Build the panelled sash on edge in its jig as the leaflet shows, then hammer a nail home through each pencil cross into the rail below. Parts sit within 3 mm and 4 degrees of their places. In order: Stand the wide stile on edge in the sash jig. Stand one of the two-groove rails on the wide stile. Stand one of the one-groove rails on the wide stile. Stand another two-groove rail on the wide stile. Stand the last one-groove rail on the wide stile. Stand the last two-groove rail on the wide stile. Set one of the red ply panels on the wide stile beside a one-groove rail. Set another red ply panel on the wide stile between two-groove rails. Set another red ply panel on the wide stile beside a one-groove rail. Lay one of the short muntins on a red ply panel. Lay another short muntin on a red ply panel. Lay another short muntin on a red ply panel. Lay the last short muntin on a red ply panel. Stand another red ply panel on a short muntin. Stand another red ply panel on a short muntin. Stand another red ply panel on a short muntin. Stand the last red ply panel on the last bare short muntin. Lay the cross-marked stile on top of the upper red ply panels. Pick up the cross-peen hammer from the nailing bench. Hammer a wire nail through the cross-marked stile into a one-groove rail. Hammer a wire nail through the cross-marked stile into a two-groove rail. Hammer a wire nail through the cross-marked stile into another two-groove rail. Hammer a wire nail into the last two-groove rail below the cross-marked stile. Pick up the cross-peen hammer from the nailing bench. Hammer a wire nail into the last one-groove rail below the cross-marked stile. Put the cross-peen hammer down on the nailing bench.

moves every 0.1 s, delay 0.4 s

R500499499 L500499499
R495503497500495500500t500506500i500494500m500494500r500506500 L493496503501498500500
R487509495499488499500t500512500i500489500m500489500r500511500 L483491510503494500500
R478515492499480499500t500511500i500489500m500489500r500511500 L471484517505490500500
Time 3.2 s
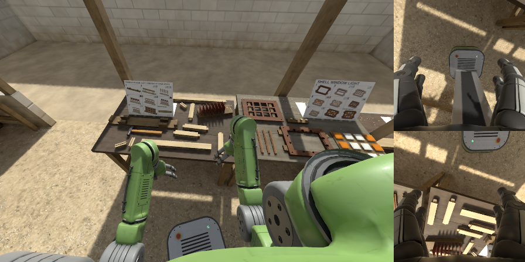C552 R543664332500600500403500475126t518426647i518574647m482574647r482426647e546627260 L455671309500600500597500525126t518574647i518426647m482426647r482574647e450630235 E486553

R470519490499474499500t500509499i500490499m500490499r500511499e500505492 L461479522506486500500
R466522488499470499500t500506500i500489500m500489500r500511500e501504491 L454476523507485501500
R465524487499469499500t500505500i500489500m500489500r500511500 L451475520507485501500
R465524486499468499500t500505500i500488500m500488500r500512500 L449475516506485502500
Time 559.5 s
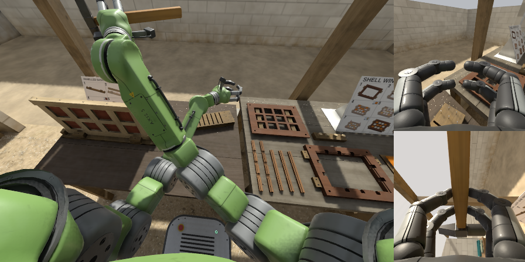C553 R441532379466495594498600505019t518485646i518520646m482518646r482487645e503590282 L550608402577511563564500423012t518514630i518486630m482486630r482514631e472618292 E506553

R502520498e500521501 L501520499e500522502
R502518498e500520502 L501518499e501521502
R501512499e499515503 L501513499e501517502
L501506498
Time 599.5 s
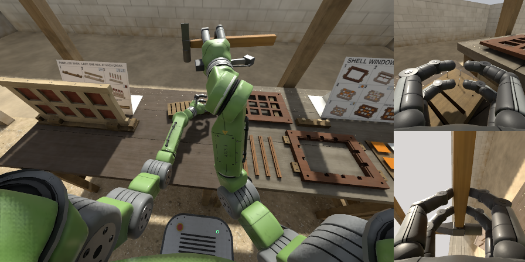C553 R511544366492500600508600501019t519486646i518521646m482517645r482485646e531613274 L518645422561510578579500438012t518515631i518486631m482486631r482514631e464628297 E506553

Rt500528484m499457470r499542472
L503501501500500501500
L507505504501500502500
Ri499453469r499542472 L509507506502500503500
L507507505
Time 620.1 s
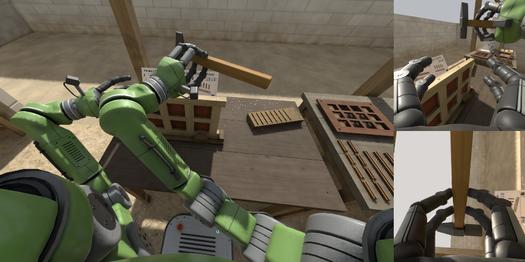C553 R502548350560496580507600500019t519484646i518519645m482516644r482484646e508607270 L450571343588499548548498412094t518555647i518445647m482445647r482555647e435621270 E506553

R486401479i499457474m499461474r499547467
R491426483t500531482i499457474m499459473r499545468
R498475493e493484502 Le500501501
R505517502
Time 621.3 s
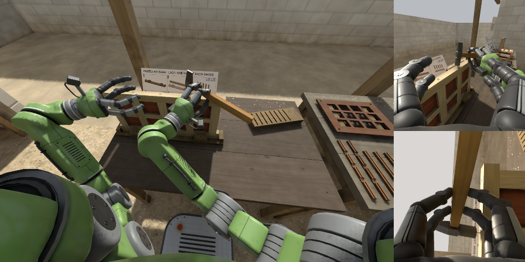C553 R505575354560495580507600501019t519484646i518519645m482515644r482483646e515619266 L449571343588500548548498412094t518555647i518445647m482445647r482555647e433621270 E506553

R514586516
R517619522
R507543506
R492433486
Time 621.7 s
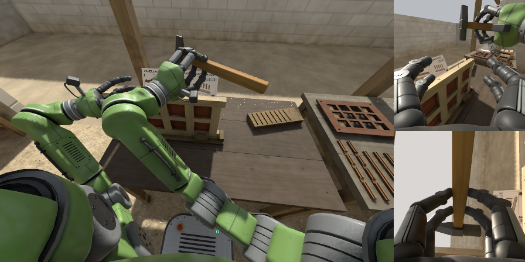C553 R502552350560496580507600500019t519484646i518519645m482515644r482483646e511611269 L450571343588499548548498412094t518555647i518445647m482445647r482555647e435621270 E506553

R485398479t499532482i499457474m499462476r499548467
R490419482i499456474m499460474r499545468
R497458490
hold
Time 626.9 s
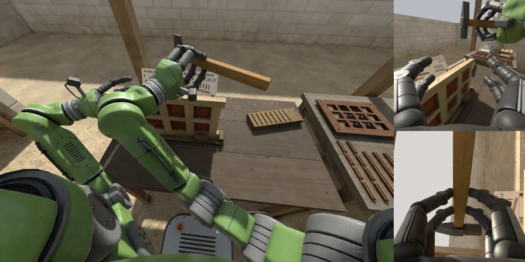C553 R501549349560496580509600498019t519485646i518520646m482516645r482484646e508609269 L450572343588500548548498412094t518555647i518445647m482445647r482555647e434622270 E506553

R493433486
R485394478m500462475r500547467
R490416482m500459474r500544469
R498471493
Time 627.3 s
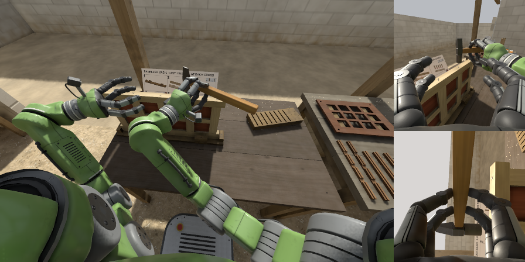C553 R507585356560499580506600497019t520485646i518520646m482512644r482479647e520624265 L450572343588500548548498412094t518555647i518445647m482445647r482555647e434622270 E506553

R506523504
R514591517e537546485
R518621522e548555479
R507544506e530534486 Le500498499
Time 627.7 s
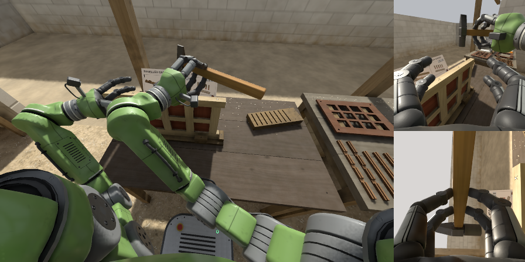C553 R502551350560500580506600495019t519485646i518520646m482516645r482484646e508608270 L450572343588499548548498412094t518555647i518445647m482445647r482555647e435622270 E506553

R492433486
R484394479m500462475r500548467
R489415482499501501500m500459474r500544470
R498470493e492479502 Le500501500
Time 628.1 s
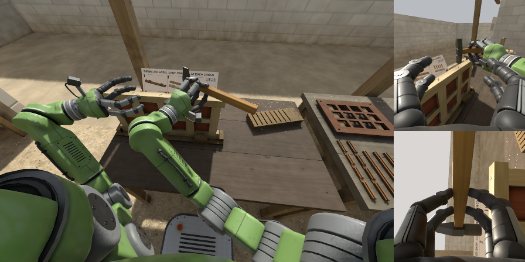C553 R507584356560499580506600497019t520485646i518520646m482511644r482479647e520623264 L450571343588500548548498412094t518555647i518445647m482445647r482555647e434621270 E506553

R507523503
R515592517
R518623522
R507545507
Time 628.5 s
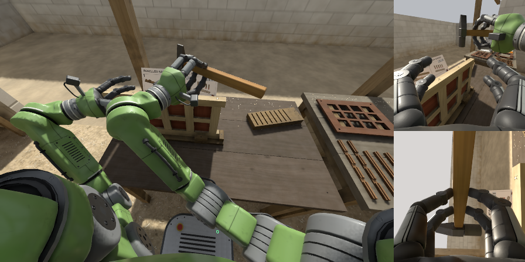C553 R502551350560501580505600495019t519485646i518520646m482516645r482484646e508607270 L450571343588499548548498412094t518555647i518445647m482445647r482555647e435621270 E506553

R492433486
R484394478t499532481m500463475r500548467
R489414482m500459473r500545469
R498469493
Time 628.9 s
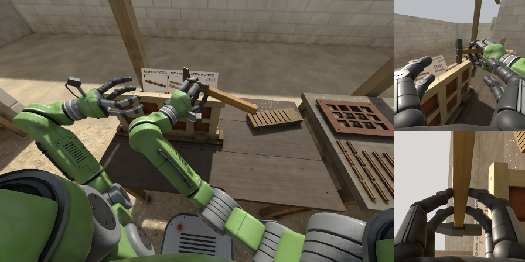C553 R507585356560499580506600497019t520485646i518520646m482511644r482479647e520623265 L450571343588500548548498412094t518555647i518445647m482445647r482555647e434621270 E506553

R507524503
R515593517
R518622522
R507544506
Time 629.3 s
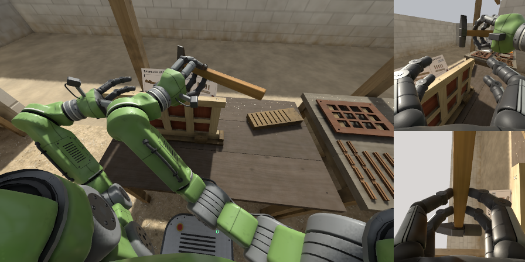C553 R502552350560501580505600495019t519485646i518520646m482516645r482484646e508607270 L450572343588499548548498412094t518555647i518445647m482445647r482555647e435622270 E506553

R491433486
R484394479r500546470
R489410482r500542473
R496450489
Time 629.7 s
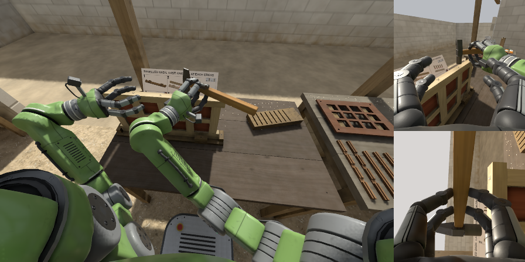C553 R507585356560499580506600497019t520485646i518520646m482511644r482479647e520624264 L450571343588500548548498412094t518555647i518445647m482445647r482555647e434621270 E506553

R502479495m500458472
hold
hold
R502517502501502498500
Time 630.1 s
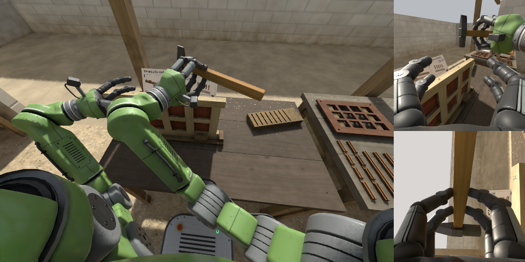C553 R502554350560501580505600495019t519485646i518520646m482515645r482483646e508608270 L449572343588499548548498412094t518555647i518445647m482445647r482555647e435622270 E506553

R504542507501504497500
R512596518
R518622522
R509546507
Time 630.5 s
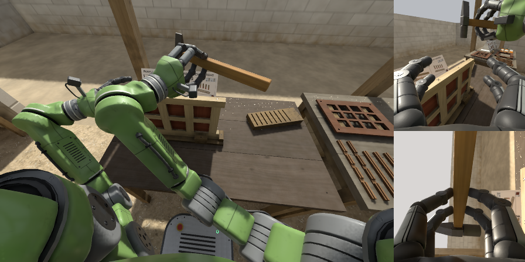C553 R502549349560501580506600495019t519485646i518520646m482515645r482483646e507607270 L450571343588500548548498412094t518555647i518445647m482445647r482555647e434622270 E506553

R492433486500501501500
R484393479t498532481i500456473m500463474r500547469
R488414482r500545471
R497469493
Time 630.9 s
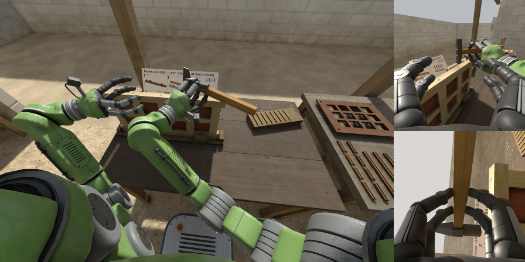C553 R507585356563497578508600497019t520485646i518520646m482510644r482478648e519623265 L450571343588500548548498412094t518555647i518445647m482445647r482555647e434621270 E506553

R506524503
R515592517m500460473r500544472
R520622522
R508543506
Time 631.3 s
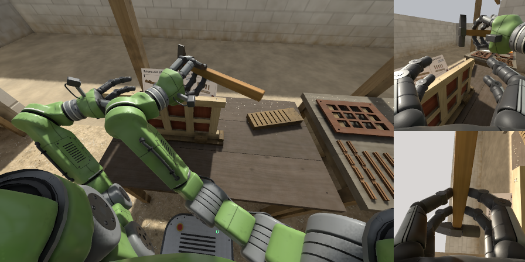C553 R502552350564499577508600495019t519485646i518520646m482514645r482482647e507607271 L450572343588499548548498412094t518555647i518445647m482445647r482555647e435622270 E506553

R491433486m500459472
R483394479m500463474r500548469
R488410481r500544471
R495450489
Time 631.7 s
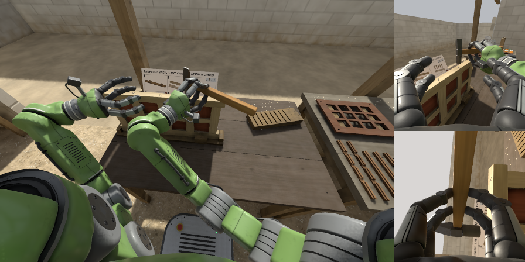C553 R507585356564497577509600496019t520485646i518520646m482510643r482477648e518623266 L450571343588500548548498412094t518555647i518445647m482445647r482555647e434621270 E506553

hold
R503497499m500460473
Re504498497
hold
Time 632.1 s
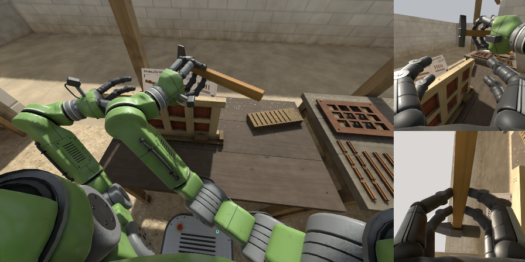C553 R501551350564499577508600495019t519485646i518520646m482514644r482482647e506606271 L450572343588499548548498412094t518555647i518445647m482445647r482555647e435622270 E506553

hold
R507496509498496500500 Lt500497500i500503500m500503500r500497500
R516493521496492501500 Lt500492500i500509500m500508500r500492500
R525488532494487501500 L502499499t500489499i500512498m500512497r500488498
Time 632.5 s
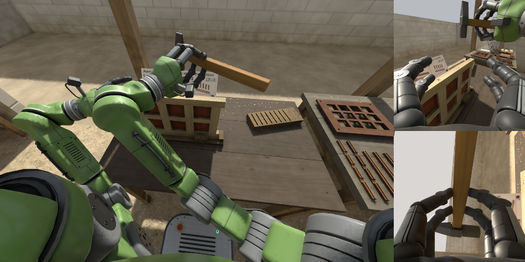C553 R501549349563499577509599495019t519485646i518520646m482514644r482482647e505605271 L450571343588500548548498412094t518555647i518445647m482445647r482555647e434622270 E506553

R530487537494483501500 Lt500491498i500512495m500512494r500488495
R533488537497478501500 Lt500494497i500513488m500513488r500487488
R534491532500475501500 Lt500496496i500513486m500513487r500487486
R531495521505474501500 Lt500495493i500511489m500511490r500489489
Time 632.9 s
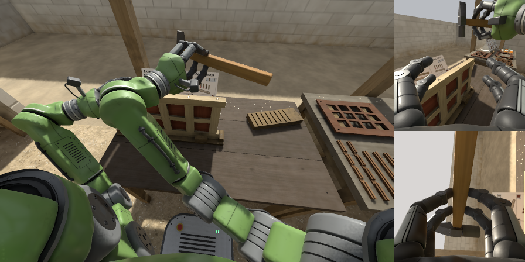C553 R505548356558502582509599491019t519485646i518520646m482514644r482482647e509604274 L450571343588499548548498412084t518550647i518450646m482450647r482550647e435622270 E506553

R527499510509477501500 Lt500492490i500510495m500510495r500490495
R519501501510482500500 Lt500489490i500510499m500509499r500491499
R513500496508488500500 Lt500491493i500512500m500512500r500488500
R507499496505494500500i499456473m499460473r499544472 Lt500492496i500511500m500511500r500489500
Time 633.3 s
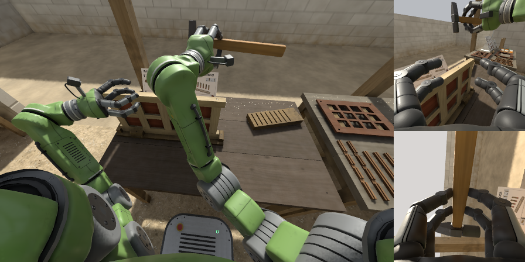C553 R516544371530507595511599489019t519485646i518520646m482514644r482482647e523607280 L450571343588500548548498412057t518541642i518468633m482468633r482532633e434622270 E506553

Lt500493499i500505500m500505500r500495500
Lt500491500i500504500m500504500r500496500
R501499498500500501500 Lt500489500
Lt500497498i500509496m500509496r500491496
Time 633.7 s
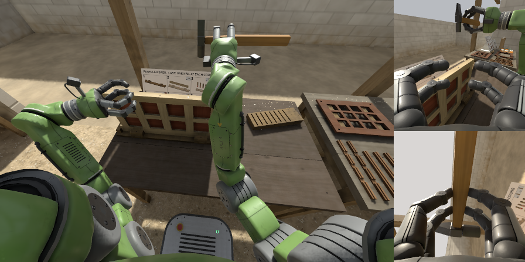C553 R522545372508496600512599503019t519485646i518520646m482514644r482482647e533615277 L449571343588500548548498412032t518529631i518480631m482480631r482520631e434622270 E506553

Lt500500499i500501500m500501500r500499500
Lt500497500
Rt500532481i499456473m499460473r499544472 Lt500493498i500506497m500506497r500494497
Ri499456473m499460473r499544472 Lt500496501i500498501m500498501r500502501 B500498500
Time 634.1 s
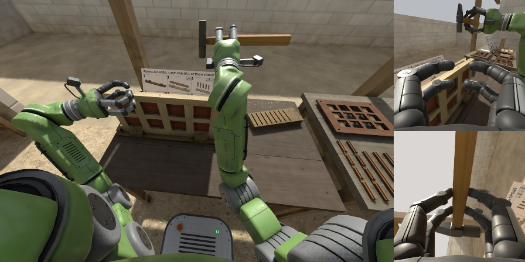C553 R522545372507495600513599504019t519485646i518520646m482514644r482483647e534616277 L449571343588500548548498412015t518517631i518486631m482486631r482515631e434622270 E506553

Ri499456473m499460473r499544472 Lr500502501 B500491500
Ri499456473m499460473r499544472 Lm500495502 B500481500
Ri499456473m499460473r499544472 B500470500
R507498498i499456473m499460473r499544472 B500461500
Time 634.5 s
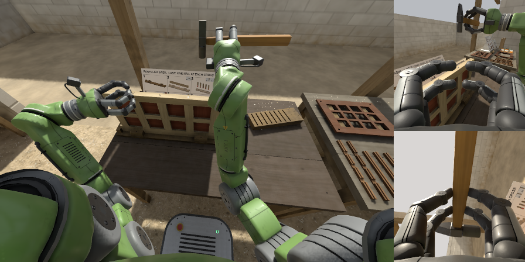C553 R522545372507495600512599504019t519485646i518520646m482514644r482482647e534616277 L449571343588500548548498412007t518513629i518490629m482490629r482510629e434622270 E506553

Ri499456473m499460472r499544472 B500452499
Ri499456473m499460472r499544472 B500444499
Ri499456473m499460472r499544472 B500438500
Ri499456473m499460472r499544472 B501433500
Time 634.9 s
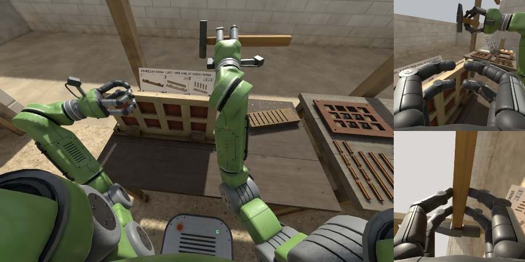C553 R523545372507495600513599504019t520485646i518520646m482514644r482482647e538616277 L450572343588499548548498412011t518514631i518486631m482486631r482513631e438622269 E506553

Ri499456473m499460472r499544472 B501430500
Ri499456473m499460472r498544472 B500428499
Ri498456473m499460472r498544472 B500427499
Ri498456473m499460472r498544472 B500428499
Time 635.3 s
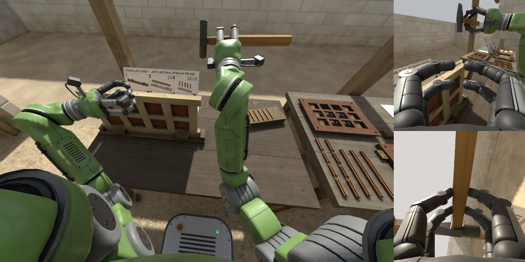C553 R523545372507495600512599504019t520485646i518520646m482514644r482482647e534616277 L450571343588500548548498412011t518514631i518486631m482486631r482514631e435622270 E506553

Ri498456473m499460472r498544472 B500431500
Ri498456473m499460472r498544472 B500435500
Ri498456473m498460472r498544472 B500441500
Ri498456473m498460472r498544472 B500449500
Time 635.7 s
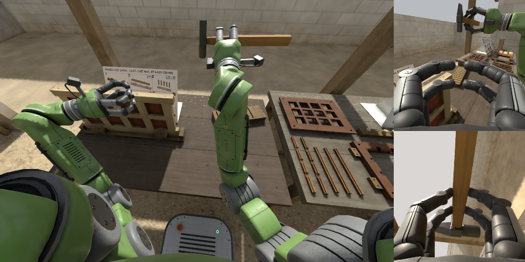C553 R523545372507495600512599504019t520485646i518520646m482514644r482482647e537616277 L449571343588500548548498412011t518514631i518486631m482486631r482514631e438622269 E506553

Ri498456473m498460472r498544472 B500456500
Ri498456473m498460472r498544472 B501465500
Ri498456473m498460472r498544472 B500475500
Ri498456473m498460472r498544472 B500485500
